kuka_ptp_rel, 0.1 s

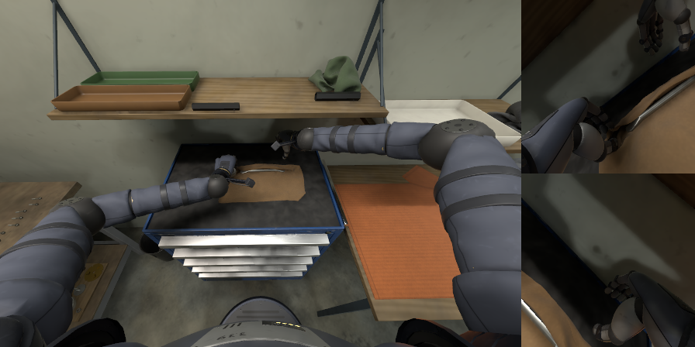R joints 93 25 -119 78 41 -29 76, 710 -92 1028, 24 8 -97, 92 29 25, 57, tips 15 11 124, 21 83 126, 4 83 126, -13 83 122, -27 86 109. L joints 58 36 -87 100 -5 -62 89, 631 116 984, 47 -1 -88, -88 2 -47, 15, tips 15 -31 124, 21 -61 125, 4 -61 125, -13 -62 122, -28 -64 110. Torso joints 822. Base. Head 0 49. Camera 129 0 1531, 66 0 -75, 0 -100 0

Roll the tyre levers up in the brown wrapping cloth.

L: PTP_REL {A1 0.73, A2 0.58, A3 0.29, A4 0.74, A5 1.67, A6 0.29, A7 -1.17}
L: GRIP(5.2)
L: SET_thumb({thumb_x 0.7, thumb_y -5.4, thumb_z -0.6})
L: SET_index({index_x 0.0, index_y 3.0, index_z 0.0})
L: SET_middle({middle_x 0.0, middle_y 1.2, middle_z 0.0})
